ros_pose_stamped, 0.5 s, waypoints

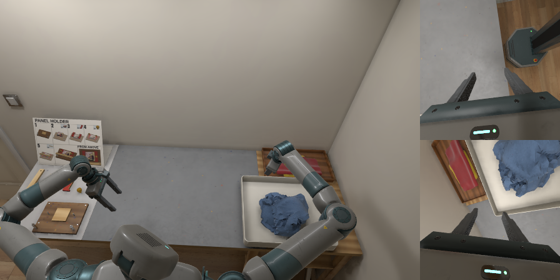R 732 -450 285, 42 1 -91, -80 49 -36, 72. L 510 290 245, 1 -34 -94, -100 -1 0, 84. Base. Camera -176 -174 1349, 71 3 -70, 6 -100 2
right_pose: {position: {x: 0.7317, y: -0.4496, z: 0.2847}, orientation: {x: -0.497, y: 0.841, z: -0.104, w: 0.189}}
right_gripper: {position: 0.0720}
left_pose: {position: {x: 0.5097, y: 0.2900, z: 0.2446}, orientation: {x: 0.701, y: -0.692, z: 0.124, w: 0.120}}
left_gripper: {position: 0.0843}
base: {forward: 0.0000, left: 0.0000, turn_left: 0.000}

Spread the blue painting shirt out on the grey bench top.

right_pose: {position: {x: 0.6423, y: -0.5585, z: 0.1890}, orientation: {x: -0.669, y: 0.736, z: -0.085, w: 0.062}}
right_gripper: {position: 0.0715}
left_pose: {position: {x: 0.5097, y: 0.2896, z: 0.2448}, orientation: {x: 0.701, y: -0.692, z: 0.124, w: 0.120}}
base: {forward: 0.0001, left: -0.0002, turn_left: 0.000}
